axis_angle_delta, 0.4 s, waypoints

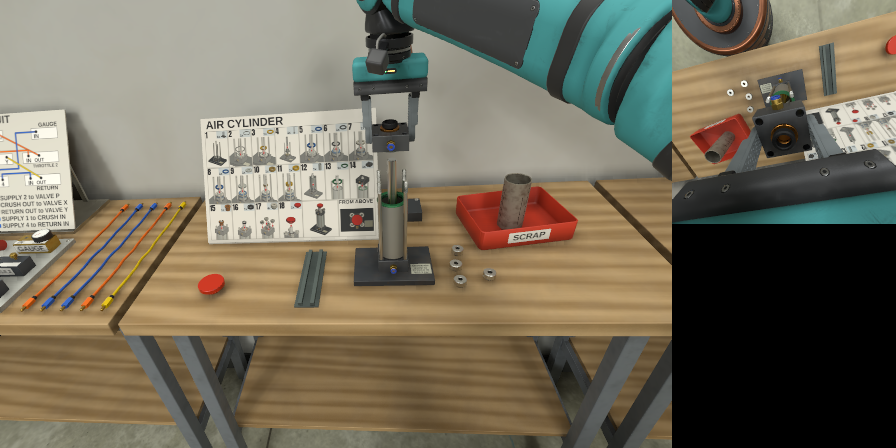R 580 141 298, 0 0 -100, 25 97 0, 59. Base. Camera -18 317 539, 83 -10 -56, -17 -98 -9

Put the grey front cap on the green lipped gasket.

position: -0.1 -0.2 -5.5; rotation: -0.93 -0.36 0.05 0.2; gripper: 5.0
base: 0.0 0.0 0.0
